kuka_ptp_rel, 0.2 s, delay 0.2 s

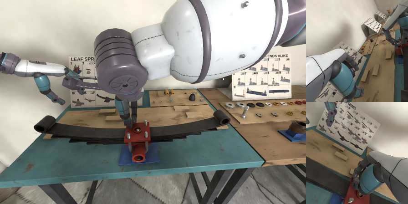R joints 155 27 -101 128 75 -84 106, 599 53 123, -1 1 -100, 100 -6 -1, 5, tips 22 43 152, 33 70 154, 8 66 154. L joints -23 105 71 110 116 -46 -20, 719 298 170, 17 -20 -97, -63 73 -26, 57, tips 21 -19 153, 30 -97 155, 6 -96 155. Torso joints 272. Base. Head -4 31. Camera 270 -6 394, 85 -6 -52, -7 -100 0

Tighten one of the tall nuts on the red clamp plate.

R: PTP_REL {A1 0.11, A2 -4.65, A3 -1.41, A4 -5.78, A5 9.44, A6 -6.76, A7 18.11}
R: GRIP(0.0)
L: PTP_REL {A1 -0.22, A2 0.09, A3 -0.14, A4 0.00, A5 -0.10, A6 0.22, A7 -0.01}
L: GRIP(56.7)
SET_torso({t1 2.1})
